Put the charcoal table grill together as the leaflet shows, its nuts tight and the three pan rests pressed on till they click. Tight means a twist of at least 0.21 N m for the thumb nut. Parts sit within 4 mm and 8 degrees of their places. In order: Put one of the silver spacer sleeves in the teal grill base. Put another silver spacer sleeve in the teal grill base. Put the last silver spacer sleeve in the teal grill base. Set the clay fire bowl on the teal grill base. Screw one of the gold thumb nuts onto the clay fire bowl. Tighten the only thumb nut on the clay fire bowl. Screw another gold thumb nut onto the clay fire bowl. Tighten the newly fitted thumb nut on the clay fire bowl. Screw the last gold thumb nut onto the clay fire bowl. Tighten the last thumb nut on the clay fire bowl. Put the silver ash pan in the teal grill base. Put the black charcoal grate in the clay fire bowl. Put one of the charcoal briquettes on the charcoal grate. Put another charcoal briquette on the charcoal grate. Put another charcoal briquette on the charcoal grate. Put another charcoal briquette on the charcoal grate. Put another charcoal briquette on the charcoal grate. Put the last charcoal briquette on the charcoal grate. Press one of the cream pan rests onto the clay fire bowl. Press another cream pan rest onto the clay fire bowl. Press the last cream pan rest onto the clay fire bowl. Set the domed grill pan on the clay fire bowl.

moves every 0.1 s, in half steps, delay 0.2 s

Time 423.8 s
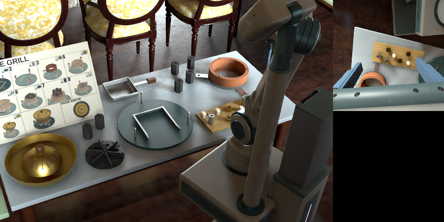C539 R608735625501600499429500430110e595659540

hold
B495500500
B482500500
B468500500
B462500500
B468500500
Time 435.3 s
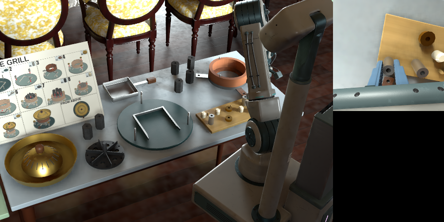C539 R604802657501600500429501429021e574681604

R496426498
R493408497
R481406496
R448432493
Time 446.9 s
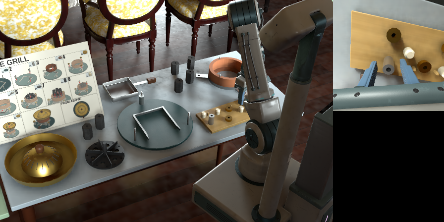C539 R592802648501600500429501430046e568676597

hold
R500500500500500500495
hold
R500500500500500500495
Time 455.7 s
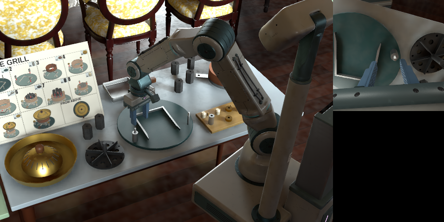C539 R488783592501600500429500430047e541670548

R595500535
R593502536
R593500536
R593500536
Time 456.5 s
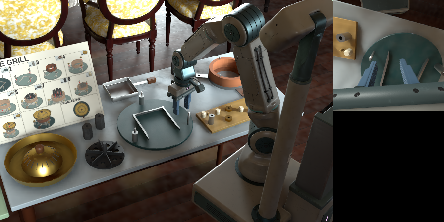C539 R527782607501600500429500430047e561662555

R593504536
R588514534
R560536524e475510528
R529556512
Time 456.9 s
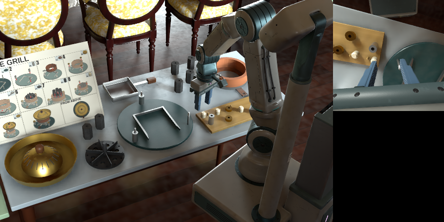C539 R544782613500600500429500430047e569660558

R508554505
R503536501
R502516499500500500500
R499506498
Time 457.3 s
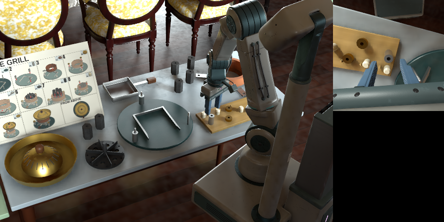C539 R555791617501600499429500430047e563663565

hold
hold
R500504500
R500510500
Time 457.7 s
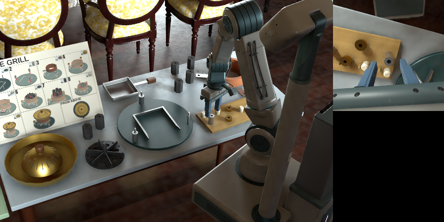C539 R555794617501600499429500429047e561664566

R500520500
R500526500
R500530500
R498528501
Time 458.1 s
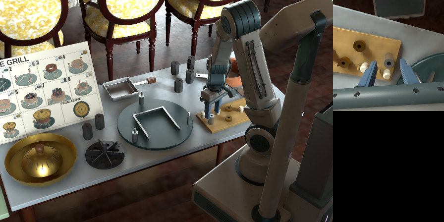C539 R555797617501600499429500429047e560665568

R500522500
R499514498
hold
R500502500
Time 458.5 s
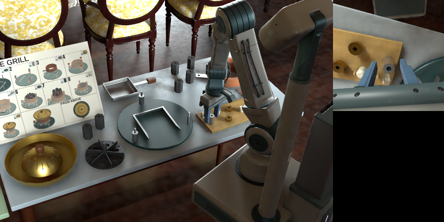C539 R555802617501600499429500430047e557667573

hold
R500500500500500500495
hold
R500500500500500500495
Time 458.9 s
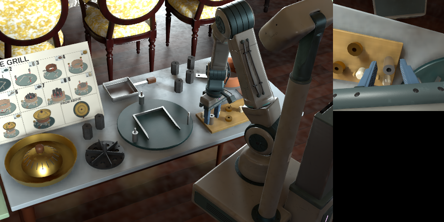C539 R555802617501600499429500430044e557668573

hold
R500500500500500500495
hold
R500500500500500500495
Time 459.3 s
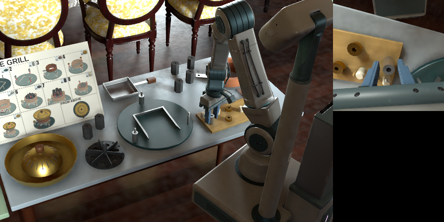C539 R555802617501600499429500430032e557668573

hold
R500500500500500500495
hold
R500500500500500500495
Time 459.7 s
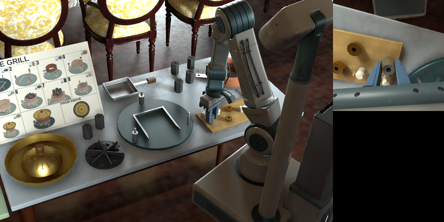C539 R555802617501600499429500430022e557668573

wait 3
R500492500
R500484500
R499468498
R500454500
R500440500
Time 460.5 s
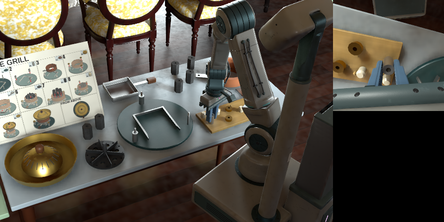C539 R555801617501600499429500429022e557667572

R498434501
R483438499
R467448497
R449468494
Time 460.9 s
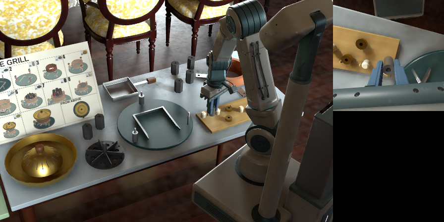C539 R555789617501600500429500430022e565662563

R438486492
R431496492
R429500493
R441506492
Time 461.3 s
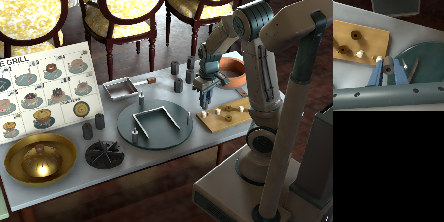C539 R547782616501600499429500430022e566661558

R456512494e466512498
R476516496
R492516498
hold
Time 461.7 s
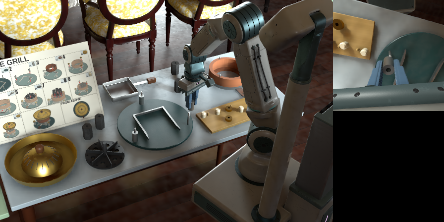C539 R534783615501600499429500430022e559663558

hold
hold
R501502502
R502504503
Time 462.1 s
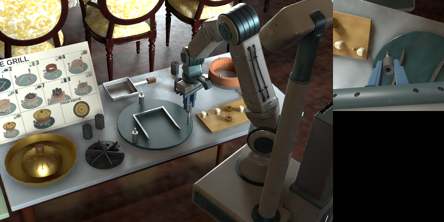C539 R532785614501600499429500430022e557664559

R502508503
R503508501
R503510501
R502512499
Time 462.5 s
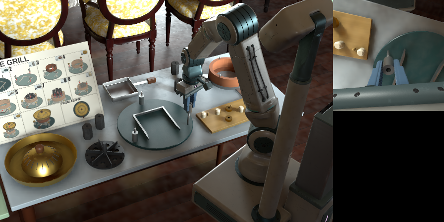C539 R532787615501600499429500430022e556664559

R502518499
R501522497
R500526500
R500526500
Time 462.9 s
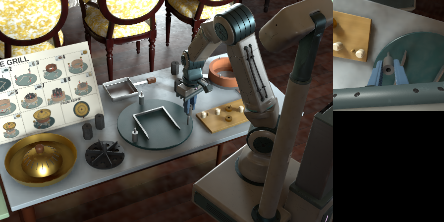C539 R532790615501600499429500430022e555665561

R500526500
R498526501
R500526500
R500526500
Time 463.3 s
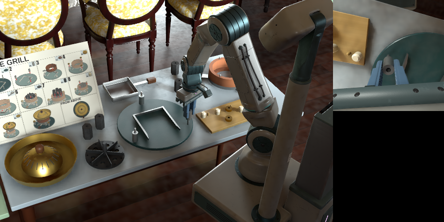C539 R532795615501600499429500430022e551667563

R500524500
R500524500
R500516500
hold
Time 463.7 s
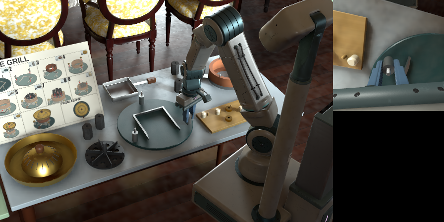C539 R532801615501600499429500430022e548670567

hold
hold
R500500500500500500524
hold
hold
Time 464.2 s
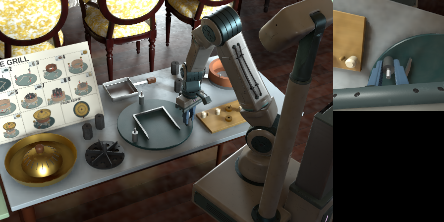C539 R532802615501600499429500430022e547671568

hold
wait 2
R500490500
R500476500
R500454500
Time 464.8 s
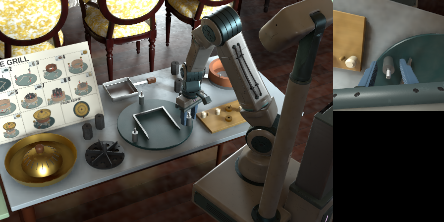C539 R532802615501600499429500430046e547671568

R502436503500498500500
R505422508500490500500
R514420519500478500500
R536444541500470500500
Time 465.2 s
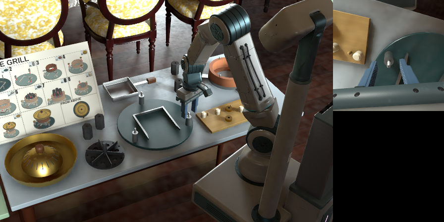C539 R532792615501600499430500429046e552667563

R555476565500464500500
R566498574499462498500e500510540
R567504576499460498500
R566502574500460500500
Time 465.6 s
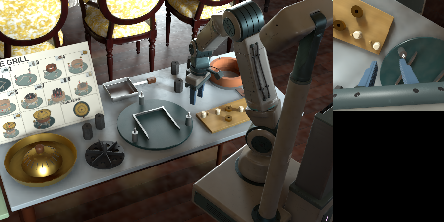C539 R541782625501600500448500415046e561663563

R564498578502462499500
R562496576502462499500
R562498576500462500500
R564500575500462500500
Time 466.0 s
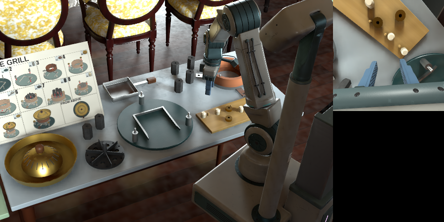C539 R554782641501600500474500404046e561666573

R566500574500460500500
R563500574502460499500e515522554
R561500575503462501500
R561500575501462502500
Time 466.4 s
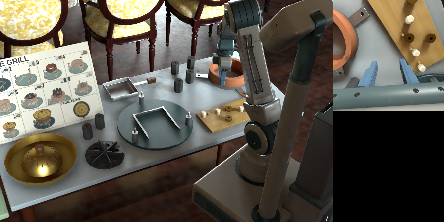C539 R568782656501600500502499400046e565670585

R564500575500462500500
R562500576502462499500
R555506572502464499500
R541528550500474500500
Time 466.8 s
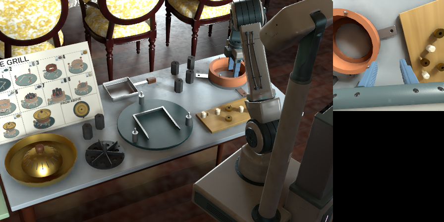C539 R581782672501600500529500404046e570676597

R525550529500488500500e507534541
R510548512
R502532503
R499514498
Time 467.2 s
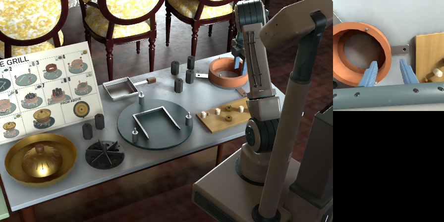C539 R589789682501600500544500410046e575683607

hold
R500500500
hold
R500500500
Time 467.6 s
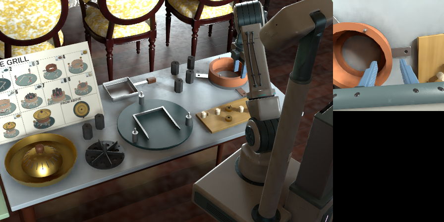C539 R589792682501600501543500410046e574685609

hold
R500504500
R500512500
R499524498
R499536498
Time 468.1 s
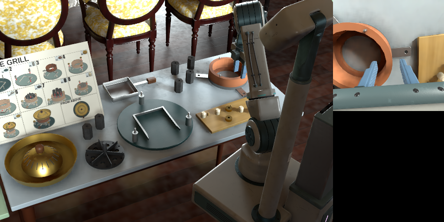C539 R589792682501600501543500410046e574685609

R499544498501498502500
R500546500
R500540500
R500530500
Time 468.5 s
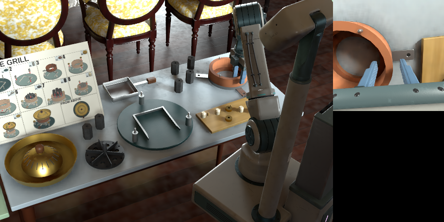C539 R588800681500600501544501410046e575688612

R499518498
hold
hold
hold
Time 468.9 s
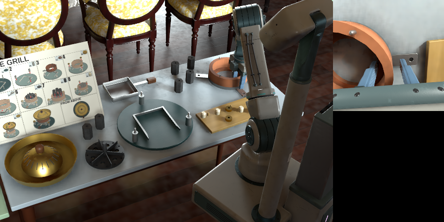C539 R588806681500600501544501410046e575691615

R500498500500500500460
R500500500500500500460
R500500500500500500469
hold
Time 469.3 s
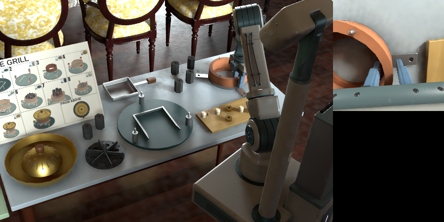C539 R588805681500600501544501410017e575691615

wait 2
R499496503
R501492502
R501482502
R500472500
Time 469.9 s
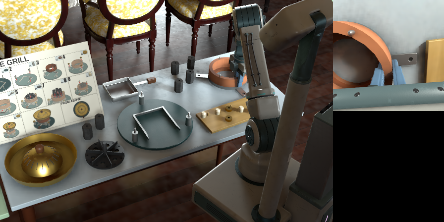C539 R589805681501600501544500410014e575691615

R498468501
R501468502e499482484
R501468502
R498472501
